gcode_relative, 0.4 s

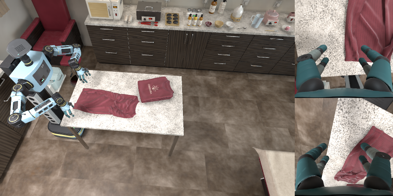R 419 -247 172, 12 4 -99, -41 91 -1, 80, tips 18 -48 131, 19 48 131, -19 48 131, -19 -48 131. L 422 148 170, 32 -2 -95, 1 -100 2, 80, tips 18 48 131, 19 -48 131, -19 -48 131, -19 48 131. Base. Camera 1197 -912 1540, -8 56 -83, 99 15 1

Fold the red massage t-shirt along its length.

T1 G91 G1 X9.4 Y22.3 Z-17.8 A-0.7 B0.6 C10.6 S78.8
T1 M100 (index) 0.0 -0.4 -1.0
T1 M100 (ring) 0.0 1.4 0.0
T2 G91 G1 X11.6 Y-8.5 Z-16.6 A-1.7 B2.7 C14.0 S80.2
T2 M100 (middle) 0.0 1.4 0.0
T2 M100 (ring) 0.0 -1.4 0.0
